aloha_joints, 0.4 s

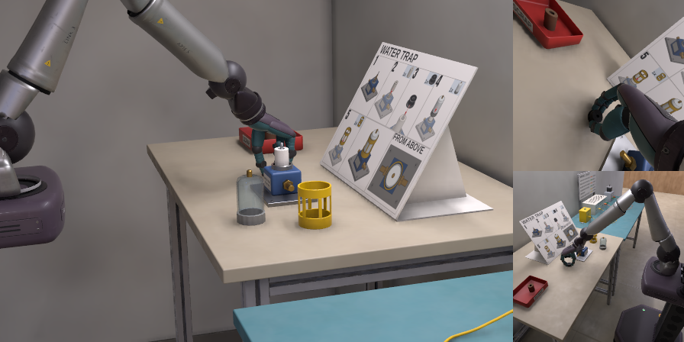R joints -6 33 7 100 11 10 -20, 600 141 17, 0 0 -100, 94 34 0, 20, tips 15 28 124, 24 62 125, 6 65 125, -10 41 64, -21 40 57. Torso joints 598. Base. Camera 137 -1566 494, 23 94 -26, 97 -25 -3
[-0.107, 0.582, 0.117, 1.749, 0.196, 0.178, -0.346, 0.21, 0.015, 0.028, 0.124, 0.024, 0.062, 0.125, 0.006, 0.065, 0.125, -0.010, 0.041, 0.064, -0.021, 0.040, 0.057, 0.598, 0.000, 0.000, 0.000]

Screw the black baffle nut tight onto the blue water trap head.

[-0.089, 0.569, 0.135, 1.742, 0.192, 0.204, -0.362, 0.05, 0.017, 0.048, 0.118, 0.022, 0.050, 0.121, 0.006, 0.054, 0.120, -0.010, 0.041, 0.060, -0.021, 0.040, 0.054, 0.598, 0.000, 0.000, 0.000]
